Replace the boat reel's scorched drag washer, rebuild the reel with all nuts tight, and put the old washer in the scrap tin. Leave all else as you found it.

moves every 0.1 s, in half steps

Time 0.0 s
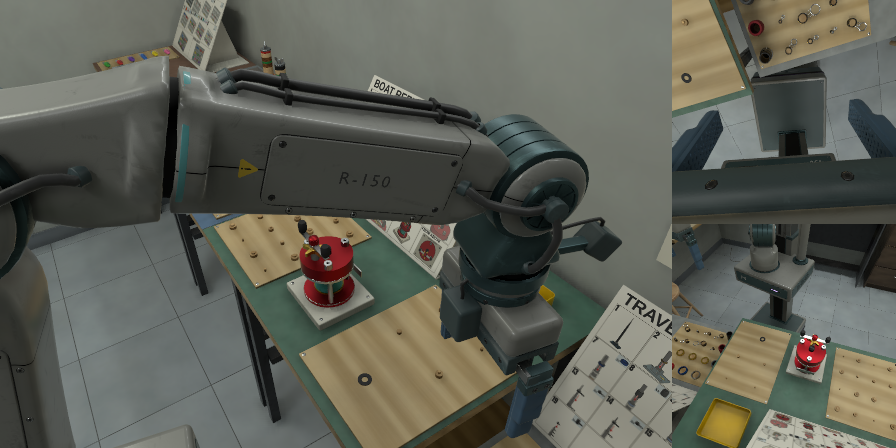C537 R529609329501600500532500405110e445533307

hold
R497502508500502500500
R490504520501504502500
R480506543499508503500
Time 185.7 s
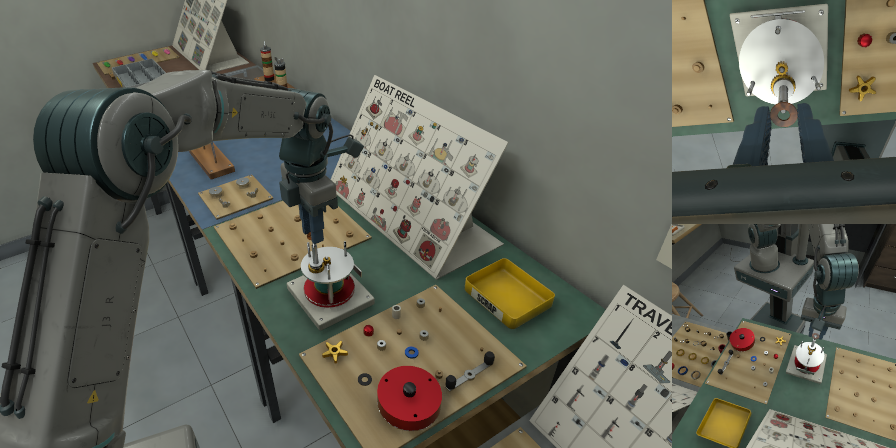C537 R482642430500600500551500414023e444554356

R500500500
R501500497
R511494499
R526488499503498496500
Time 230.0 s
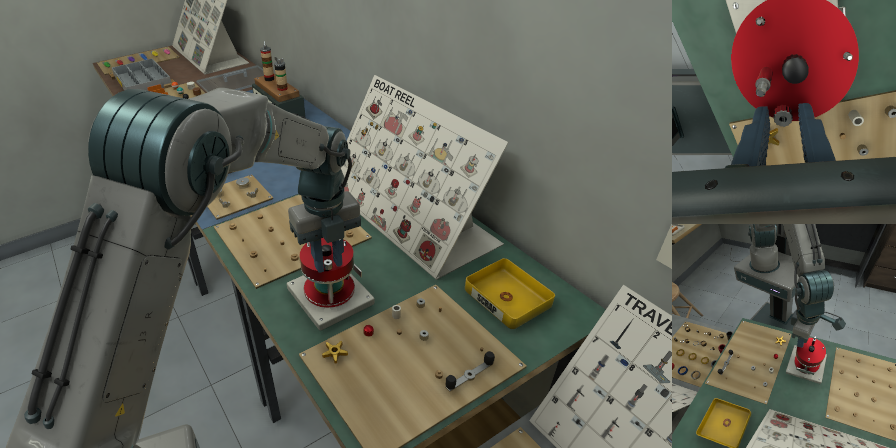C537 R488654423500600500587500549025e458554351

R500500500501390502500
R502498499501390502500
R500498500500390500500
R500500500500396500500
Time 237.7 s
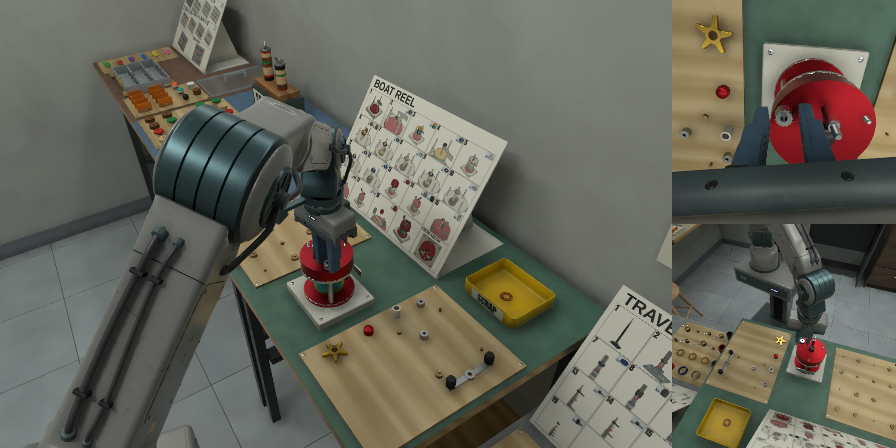C537 R488654423500600500435500576025e472557345

hold
hold
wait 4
R499500498500500500475
hold
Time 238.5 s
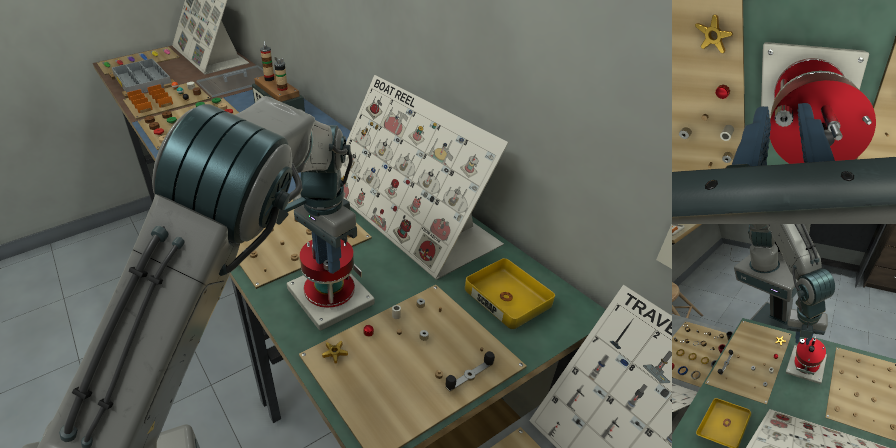C537 R488654423500600500435500576014e472557345

hold
hold
R500500500500522500500
R499500498500564500500
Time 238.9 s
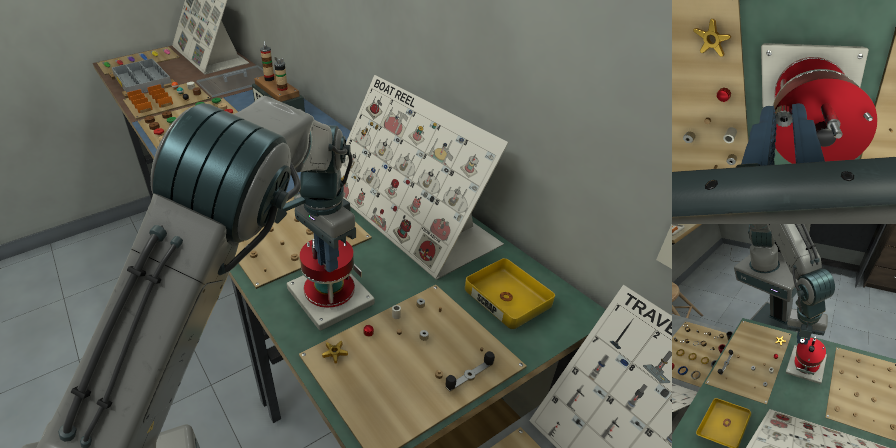C537 R488654423500600500444500583014e471557345

R499500498500598500500
R499500498500610500500e465490514
R499500498499612498500
R500500500499612498500
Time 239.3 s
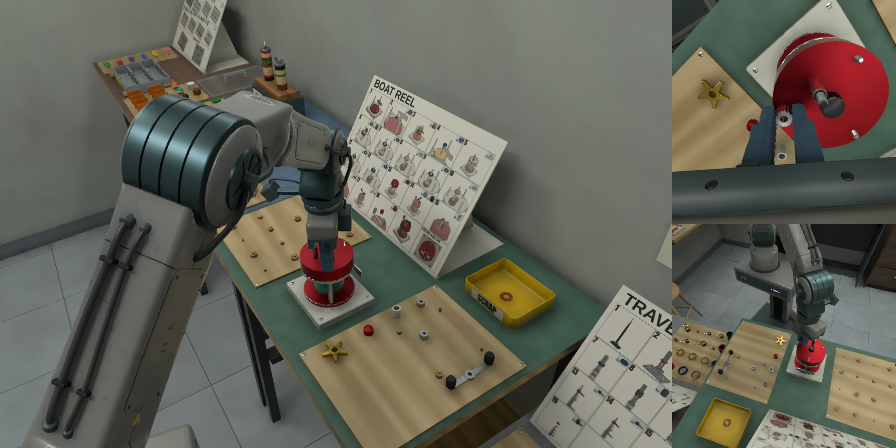C537 R488654423500600500517500599014e465555347

R500500500499610498500
R499500498497610499500
R500500500497610499500
R500500500499612498500
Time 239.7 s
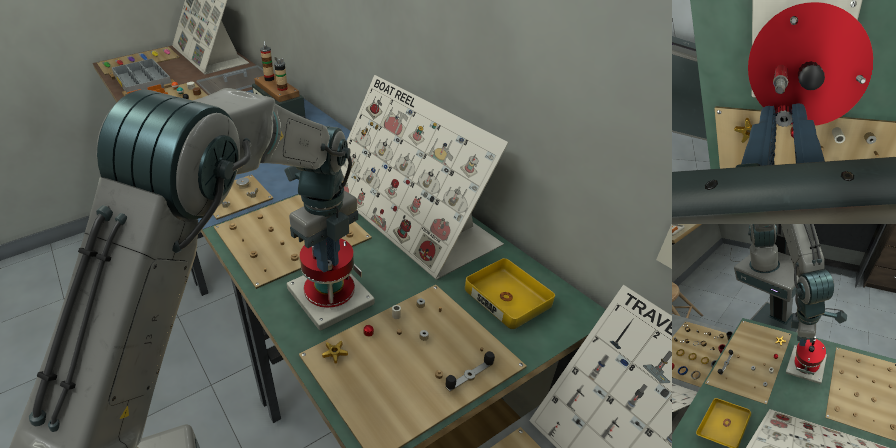C537 R488654423500600500581500558014e460554350

R500500500499612498500
R500500500500610500500
R500500500500610500500
R500500500499610498500
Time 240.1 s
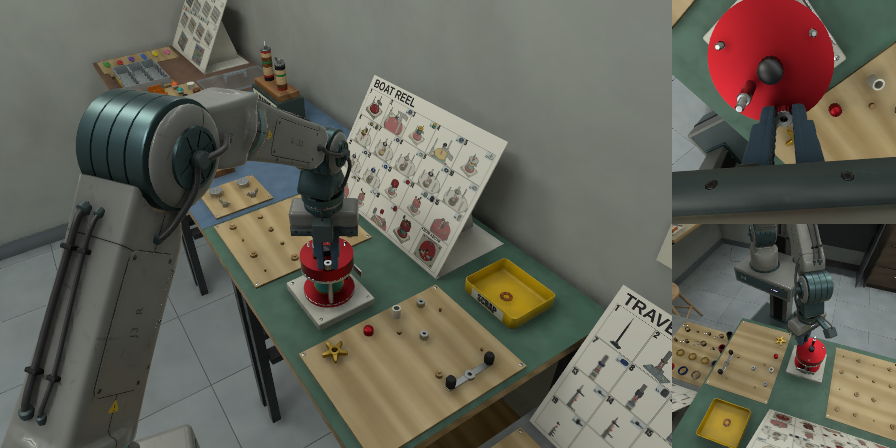C537 R488654423500600500599500483014e455554352

R500500500499612498500
R502500499499612498500e467504515
R502500499499610498500
R502500499499610498500
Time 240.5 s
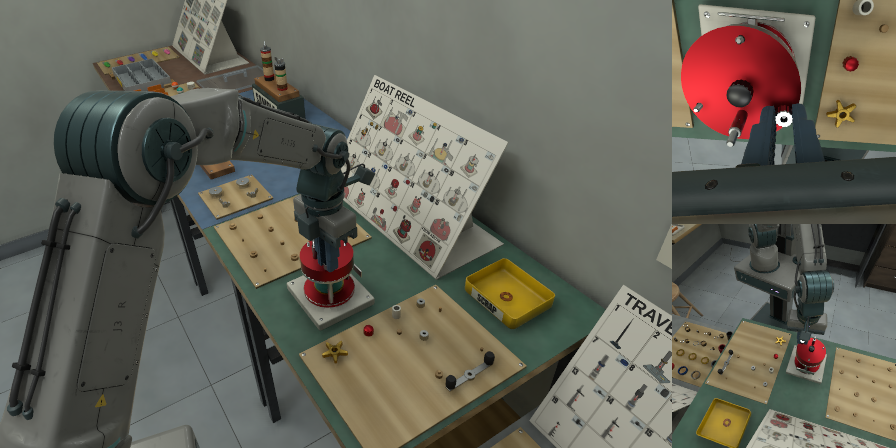C537 R488654423500600500558500419014e449555355

R502500499499610498500
R499500498499610498500
R499500498497610499500
R499500498498612501500
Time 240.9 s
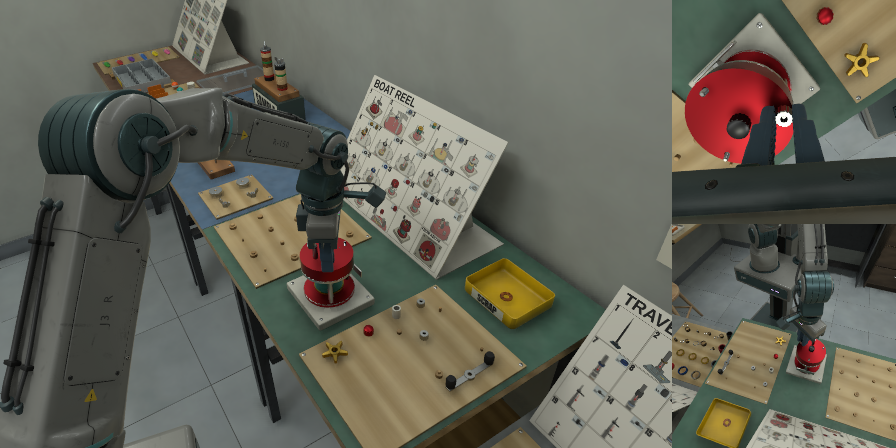C537 R488654423500600500483500401014e443556357

R499500498499612498500e467510518
R499500498499610498500
R499500498497610499500
R499500498498610501500
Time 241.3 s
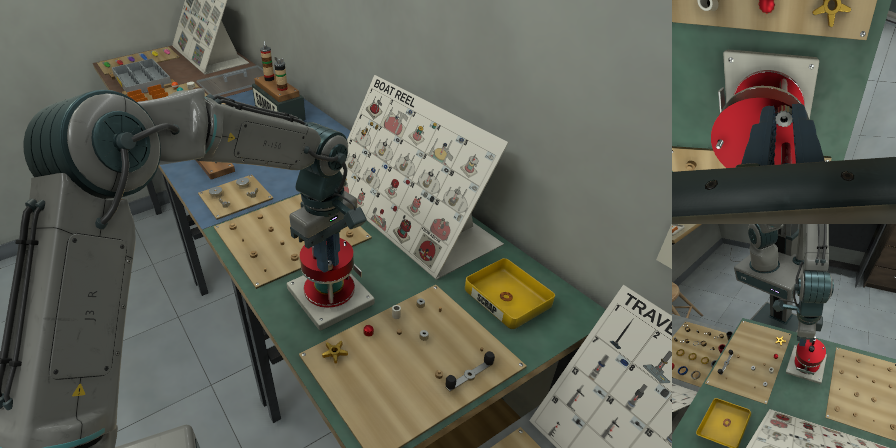C537 R488654423500600500418500442014e437558361

R499500498500612500500
R499500498499612498500
R499500498499588498500
R499500498500544500500
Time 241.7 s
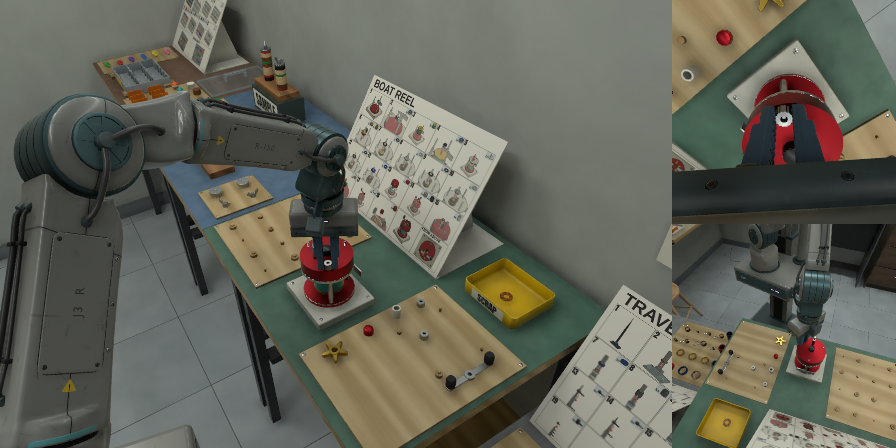C537 R488654423500600500400500506014e432560363

R499500498500512500500
hold
hold
R499500498498456501514e506498499
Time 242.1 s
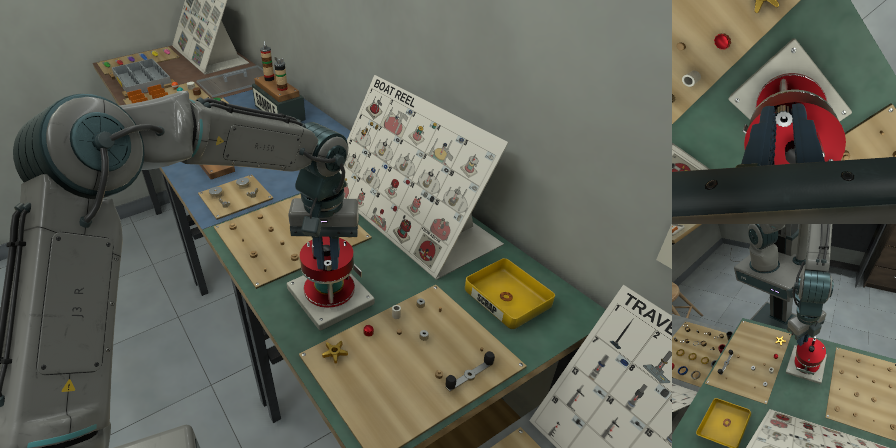C537 R488654423500600500400500506019e432560364

R499502498500412500511
R502500499500388500500
R502500499501388502500
R501500502501390502500
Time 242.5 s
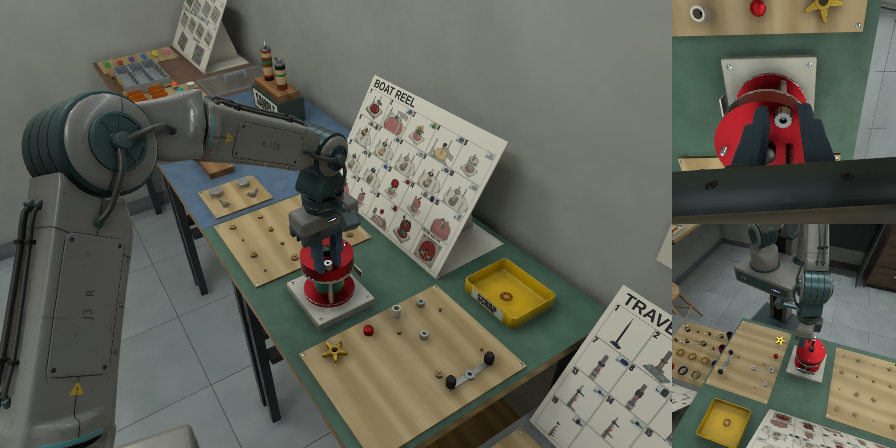C537 R488654422500600500424500435025e436558361

R500500500501390502500
R500498500500388500500
R500498500500388500500
R500500500501390502500
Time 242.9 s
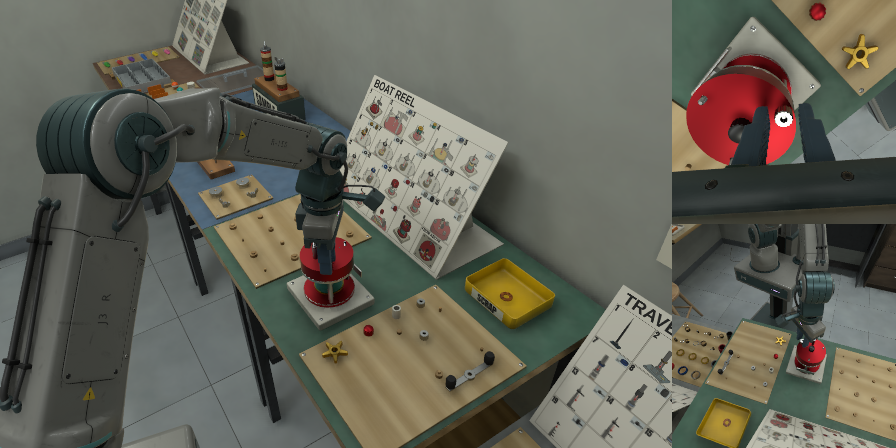C537 R488654423500600500492500400025e442556358

R499500498501390502500e523494487
R499500498501390502500
R498500501500388500500
R502500499500390500500
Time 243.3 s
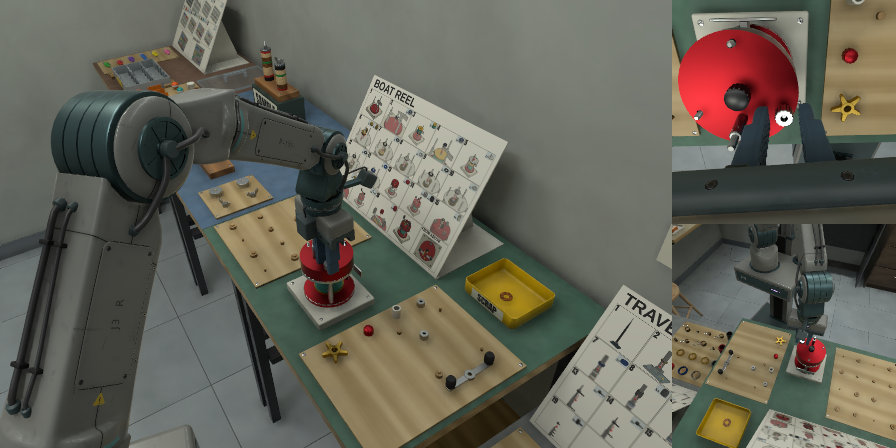C537 R488654423500600500565500424025e448555355

R502498499501390502500
R500498500501390502500
R500500500501388502500
R500500500500388500500
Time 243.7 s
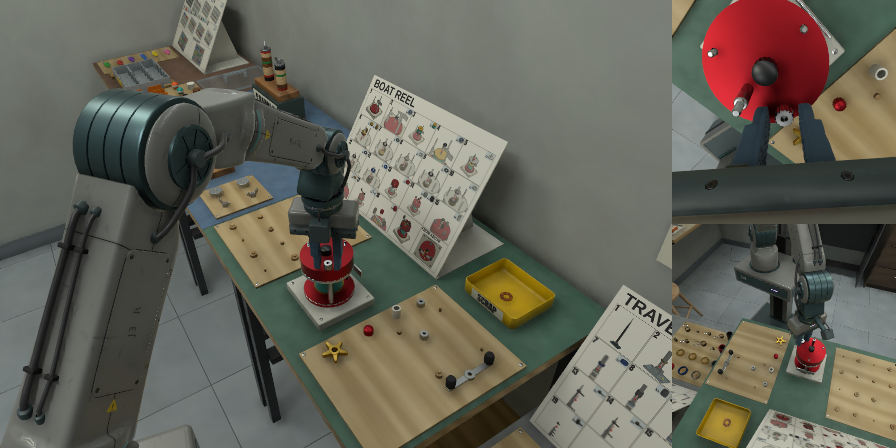C537 R488654423500600500600500492025e454554352

R502500499500390500500
R500500500501390502500
R500500500501390502500e522502490
R500500500501390502500
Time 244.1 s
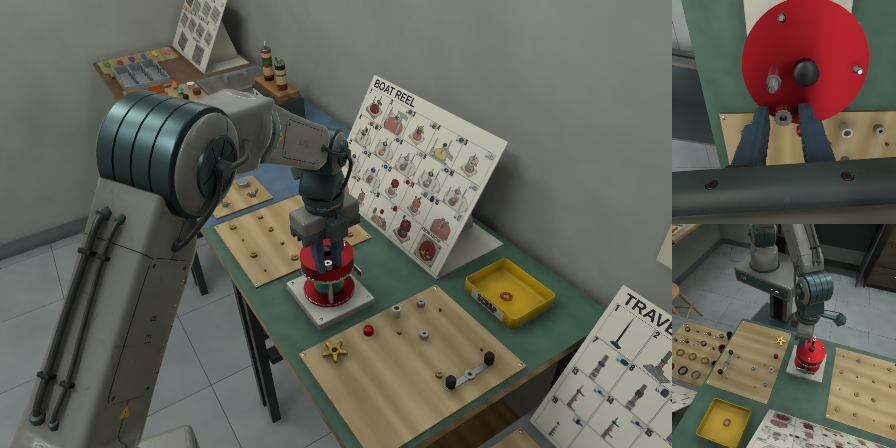C537 R488654423500600500576500565025e459555350

R498500501500390500500
R502500499500388500500
R502500499501388502500
R499500498501390502500
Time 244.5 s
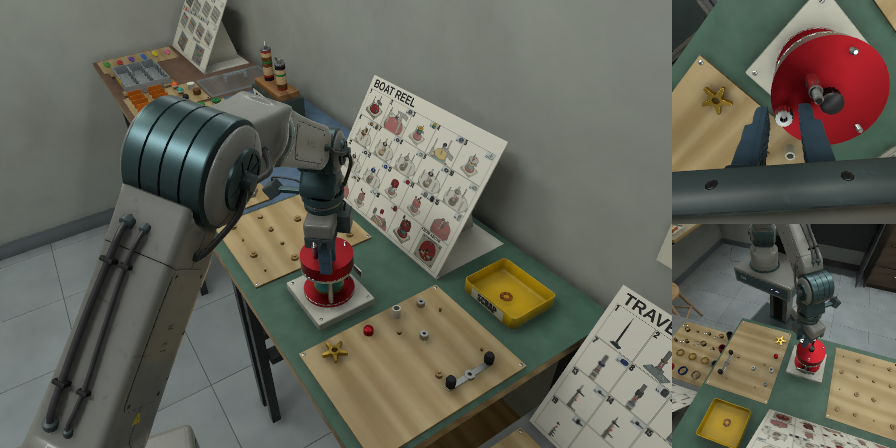C537 R488654423500600500508500600025e465556348

R499500498501390502500
R499500498501390502500
R500500500501396502500
R500500500500432500500
